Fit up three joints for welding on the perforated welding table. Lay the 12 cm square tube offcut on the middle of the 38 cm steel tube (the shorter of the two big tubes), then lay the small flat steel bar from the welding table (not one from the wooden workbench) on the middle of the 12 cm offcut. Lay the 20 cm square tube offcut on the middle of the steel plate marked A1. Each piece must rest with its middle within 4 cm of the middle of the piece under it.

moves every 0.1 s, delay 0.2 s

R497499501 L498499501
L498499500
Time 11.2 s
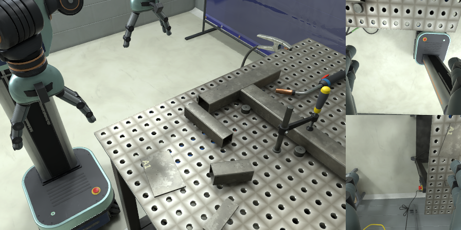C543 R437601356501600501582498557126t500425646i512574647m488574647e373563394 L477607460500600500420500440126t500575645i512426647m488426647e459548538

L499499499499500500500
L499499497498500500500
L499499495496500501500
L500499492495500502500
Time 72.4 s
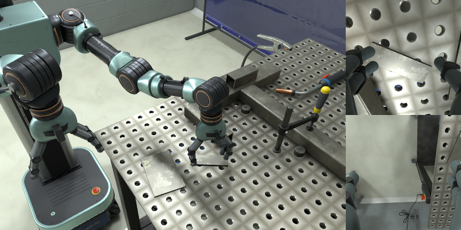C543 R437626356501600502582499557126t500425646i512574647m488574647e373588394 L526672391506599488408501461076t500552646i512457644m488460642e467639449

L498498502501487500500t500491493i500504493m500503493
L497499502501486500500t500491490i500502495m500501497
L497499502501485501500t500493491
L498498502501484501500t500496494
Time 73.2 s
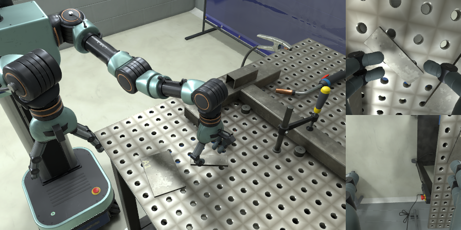C543 R437627356501600502582499557126t500425646i512574647m488574647e373588394 L527673391506600494434500425050t500534632i512468630m488468631e467637448

L498500503501484501500t500499500i500501500m500501500
L498501503501484501500t500499497i500499500m500499500
L498502504501484501500
L499502504501485502500
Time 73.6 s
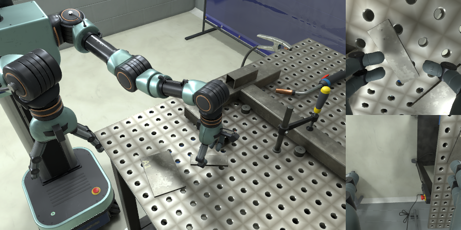C543 R437626356501600502582499557126t500425646i512574647m488574647e373588394 L527673392505600497454500411048t500533631i512469630m488469630e467635447

L499501504501486502500
L499501505500487501500
L498502505500487501500
L498502505500488501500
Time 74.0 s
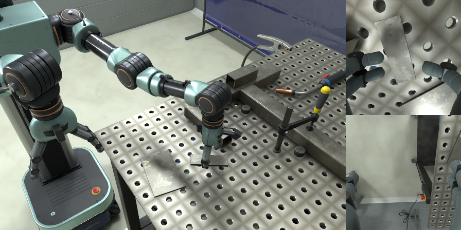C543 R437626356501600502582499557126t500425646i512574647m488574647e373588394 L528675393503600499475500403048t500533630i512468630m488468630e467633447

L498501504500490501500
L498501504500491501500
L498500504500492501500
L498501504501494501500
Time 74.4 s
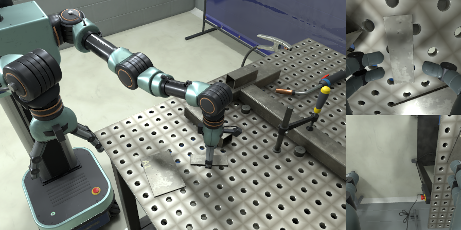C543 R437626356501600502582499557126t500425646i512574647m488574647e373588394 L528676394501600499491500400048t500533630i512468630m488468630e468633448

L498501503500495501500
L498499502500496500500
L497499502500498500500
L497499501500499500500
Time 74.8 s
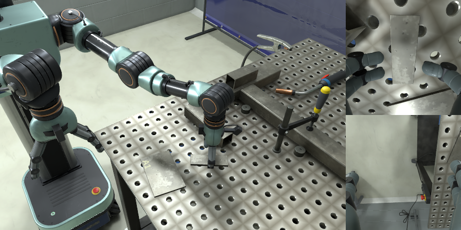C543 R437627356501600502582499557126t500425646i512574647m488574647e373588394 L529677395500600500499500400048t500533630i512468630m488468630e468632448

hold
hold
hold
hold
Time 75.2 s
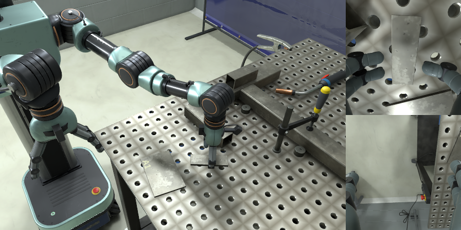C543 R437626356501600502582499557126t500425646i512574647m488574647e373588394 L529677395500600500500500400048t500533630i512468630m488468630e468632448

hold
L496498502
hold
hold
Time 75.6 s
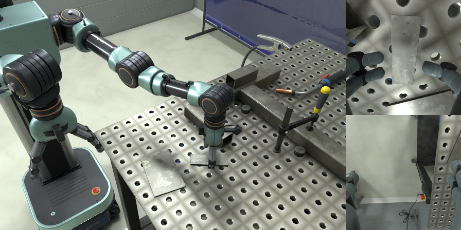C543 R437626356501600502582499557126t500425646i512574647m488574647e373588394 L528677395500600500500500400048t500533630i512468630m488468630e468632448

hold
L497500501
L497501502
L497503501
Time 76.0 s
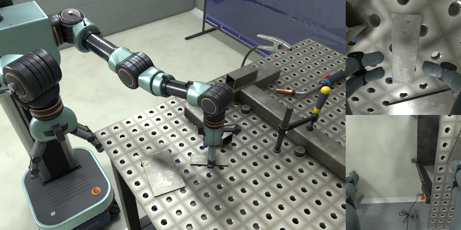C543 R437626356501600502582499557126t500425646i512574647m488574647e373588394 L528677395500600500500500400048t500533630i512468630m488468630e468633448

L497504501
L497505501
L497507501
L497507500
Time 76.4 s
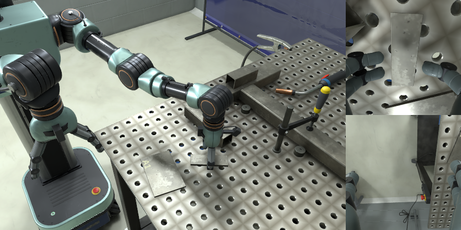C543 R437626356501600502582499557126t500425646i512574647m488574647e373588394 L528679395500600500500500400048t500533630i512468630m488468630e468634448

L497507501
L497507501
L497506501
L496504502
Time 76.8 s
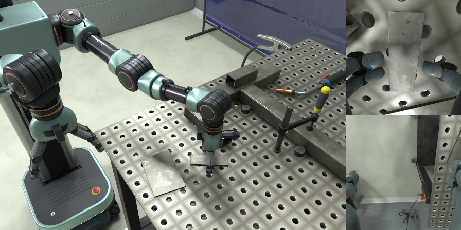C543 R437627356501600502582499557126t500425646i512574647m488574647e373588394 L528683395500600500500500400048t500533630i512468630m488468630e467636448

L497502502
L497500502
Li500500501m500500501
hold
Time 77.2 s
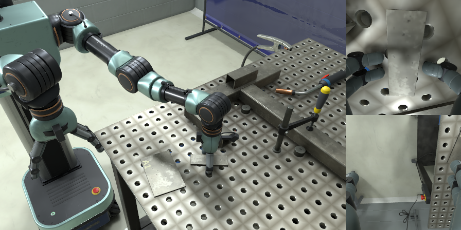C543 R437626356501600502582499557126t500425646i512574647m488574647e373588394 L527684395500600500500500400048t500533629i512468630m488468630e467637449

hold
L498500501t500496500i500505500m500505500
hold
Lt500496500i500505500m500505500
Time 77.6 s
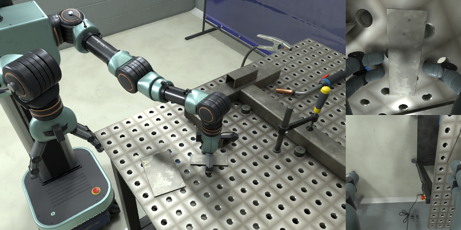C543 R437626356501600502582499557126t500425646i512574647m488574647e373588394 L527684395500600500500500400047t500533630i512469630m488469630e467637449

Lt500494500i500505500m500505500
Li500505500m500505500
Lt500501500i500500501m500500501
Lt500500499i500501499m500501499
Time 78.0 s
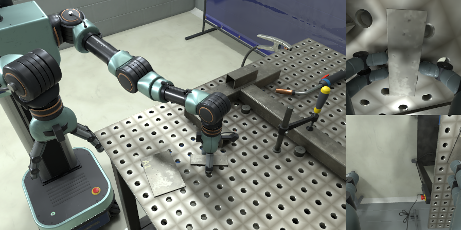C543 R437627356501600502582499557126t500425646i512574647m488574647e373588394 L527684395500600500500500400037t500528630i512474631m488474630e467637449

Lt500497498i500503499m500503499
Lt500495498
Lt500495499i500504499m500504499
hold
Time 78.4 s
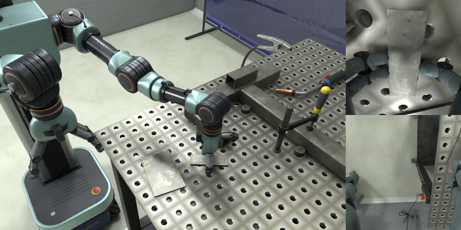C543 R437627356501600502582499557126t500425646i512574647m488574647e373588394 L527685395500600500500500400037t500528629i512474630m488474630e467637449

hold
Lt500494498i500505499m500505499
hold
L498498502i500506499
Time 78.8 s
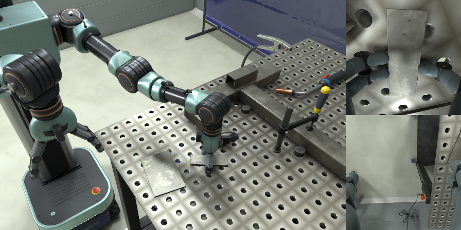C543 R437626356501600502582499557126t500425646i512574647m488574647e373588394 L527685395500600500500500400036t500527629i512474630m488475630e467637449

L498497502t500494498
L498496502
L498494502
L498492501
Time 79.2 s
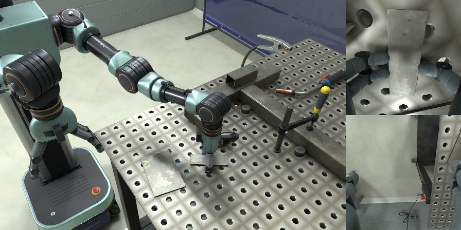C543 R437627356501600502582499557126t500425646i512574647m488574647e373588394 L527684395500600500500500400036t500527629i512475631m488475630e467638449

L497490501t500493498i500506498m500506498
L496490501
L497489501
L498488501t500492497
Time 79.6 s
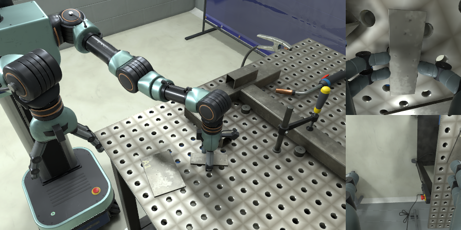C543 R437627356501600502582499557126t500425646i512574647m488574647e373588394 L527682395500600500500500400034t500527630i512476631m488476630e467637449

L498490501
L498492501
hold
L498496501
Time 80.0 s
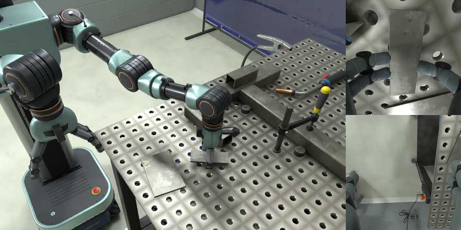C543 R437626356501600502582499557126t500425646i512574647m488574647e373588394 L527678395500600500500500400034t500527631i512476631m488476630e468635448

hold
hold
hold
R496498502e501503498 L497496501
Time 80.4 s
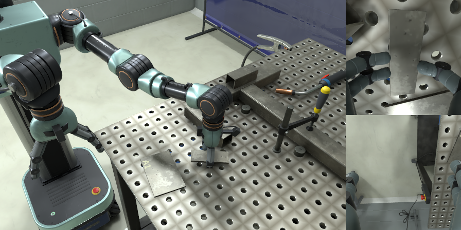C543 R437627356501600502582499557126t500425646i512574647m488574647e373588394 L527678395500600500500500400034t500527631i512476631m488476630e468634448

R496492502e501498498 L497491501e500490499
R496485502e501490498 L497483502e500482499
R496479502e502490496 L497476502e500476499
R496474502e503495494 L497472502e501473499
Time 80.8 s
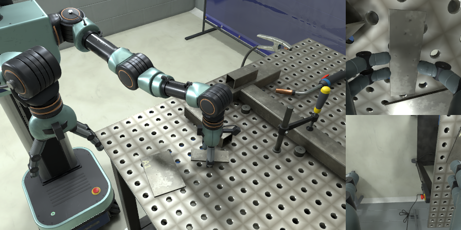C543 R437623356500600502582499557126t500425646i512574647m488574647e373585394 L527675394500600500500500400034t500527631i512476631m488476630e468631448

R496475501e503491495 L497472502e500472499
R496478501e501483498 L498474501t500492495m500505499e500473499
R496478502e500480499 L498475501e500473499
R496477503e500479499 L498475502e500473499
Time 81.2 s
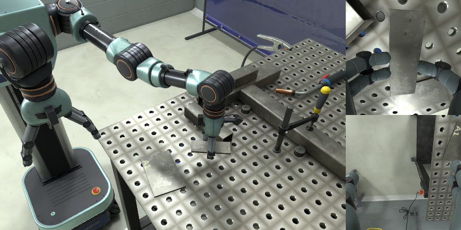C543 R437612356501600501582499557126t500425646i512574647m488574647e374579393 L527664395500600500500500400034t500527631i512476631m488476630e468622448

R496478503e500480499 L497476502e500474499
R496477502e500479499 L497475501e500474499
R496479502e499477500 L497476501e500473499
R495483501e498471502 L497481501e500476499
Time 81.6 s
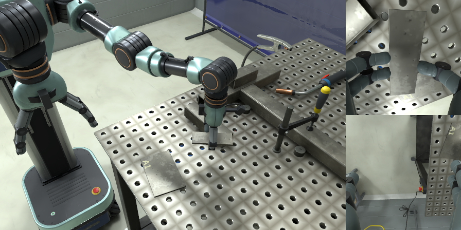C543 R438602356501600501582499557126t500425646i512574647m488574647e374569393 L527654395500600500500500400034t500527631i512476631m488476631e468612448

R495490502e498477502 L497488502e500483499
Re500491500
hold
hold
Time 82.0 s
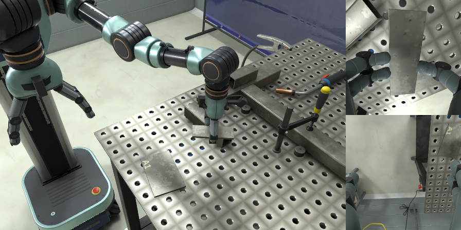C543 R437598356500600502582499557126t500425646i512574647m488574647e373559394 L527649395500600500500500400034t500527631i512476631m488476631e468606448

hold
hold
L497496503
L499497504500499500500
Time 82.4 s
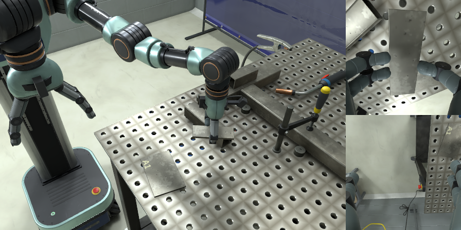C543 R438598356500600502582499557126t500425646i512574647m488574647e373559394 L527650395500600500500500400034t500527631i512476631m488476631e468606448

L502497506500498500500
L504496509499498499500
L505496513499497499500
L506497516500496499500
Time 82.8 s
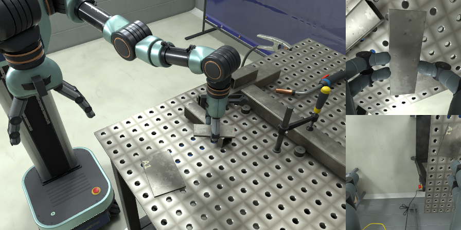C543 R437598356501600502582499557126t500425646i512574647m488574647e373558394 L529649397500600500502500400034t500527631i512476631m488476631e468607450

R496499502 L510497518499496499500
L512499521499495499500
L514497524500494499500
L515496525500494499500
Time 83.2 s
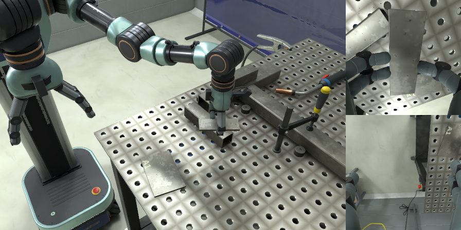C543 R437598356501600502582499557126t500425646i512574647m488574647e373559394 L534649404501600499509499400034t500527631i512476631m488476631e471610455

L517496527499493499500
L518497528499493499500
L520496531499493499500
L522496533499492499500
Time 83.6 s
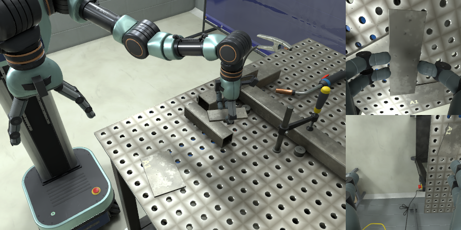C543 R437598356501600502582499557126t500425646i512574647m488574647e373559394 L542649416503600498519498402034t500527631i512476631m488476631e475610461

L521496534499491498500
L518496533499491498500
L517496535499492498500
L517496537499492498500
